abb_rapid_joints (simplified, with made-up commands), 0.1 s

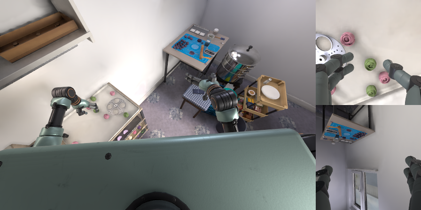R joints -18 19 140 3 -56 -73, 499 -269 1199, 91 0 -42, 0 100 0, 126, tips 0 -75 146, 12 74 147, -12 74 147. L joints 3 37 89 37 -93 -75, 431 451 966, 0 0 -100, -27 96 0, 53, tips 0 35 146, 12 -34 146, -12 -34 146. Torso joints 918. Base. Camera 112 -3 1658, 44 -3 -90, -7 -100 0
T_ROB_R: MoveAbsJ [-17.7,18.8,139.5,2.9,-56.5,-73.0], v10, fine, tool0;
T_ROB_R: g_MoveTo 126.1;
T_ROB_R: Set_thumb [0.0,-74.9,145.6];
T_ROB_R: Set_index [11.5,73.7,146.7];
T_ROB_R: Set_middle [-11.5,73.7,146.7];
T_ROB_L: MoveAbsJ [3.4,36.5,88.8,36.5,-92.6,-75.0], v10, fine, tool0;
T_ROB_L: g_MoveTo 52.5;
T_ROB_L: Set_thumb [0.0,35.4,145.5];
T_ROB_L: Set_index [11.5,-34.3,146.3];
T_ROB_L: Set_middle [-11.5,-34.1,146.4];
Set_torso [917.8];
Set_base [0.0,0.0,0.0];

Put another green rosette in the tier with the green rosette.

T_ROB_R: MoveAbsJ [-17.7,18.7,139.5,2.9,-56.4,-73.1], v10, fine, tool0;
T_ROB_R: Set_index [11.5,73.6,146.8];
T_ROB_R: Set_middle [-11.5,73.6,146.8];
T_ROB_L: MoveAbsJ [10.9,31.7,75.0,31.1,-88.2,-81.7], v600, fine, tool0;
T_ROB_L: g_MoveTo 57.8;
T_ROB_L: Set_thumb [0.0,37.8,145.5];
T_ROB_L: Set_index [11.5,-37.4,146.3];
T_ROB_L: Set_middle [-11.5,-36.7,146.4];
Set_base [-0.1,0.0,0.0];
